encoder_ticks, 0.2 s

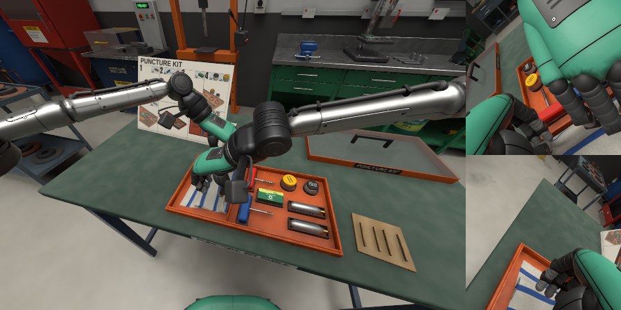R joints 121 36 -109 126 86 -40 23, 373 50 941, 2 0 -100, 33 94 1, 26, tips 15 27 124, 21 68 125, 4 68 125, -13 68 122, -28 70 110. L joints 101 37 -92 91 121 -66 -56, 488 26 934, 0 -1 -100, 23 97 -1, 0, tips 15 -47 121, 20 -59 126, 4 -55 124, -13 -53 122, -28 -55 109. Torso joints 211. Base. Head 0 34. Camera 160 0 1264, 72 0 -69, 0 -100 0
3428,2459,811,3482,3027,1592,2310,26,15,27,124,21,68,125,4,68,125,-13,68,122,-28,70,110,3197,2467,1005,3079,3429,1297,1409,0,15,-47,121,20,-59,126,4,-55,124,-13,-53,122,-28,-55,109,211,0,0,2048,2049,2439

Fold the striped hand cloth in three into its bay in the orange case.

3444,2465,778,3526,2886,1575,2385,24,15,29,124,21,66,125,4,67,125,-13,68,122,-28,70,110,3197,2467,1005,3079,3429,1297,1408,0,18,-66,112,20,-43,119,4,-51,122,-13,-53,122,-28,-55,109,211,0,0,2048,2049,2438
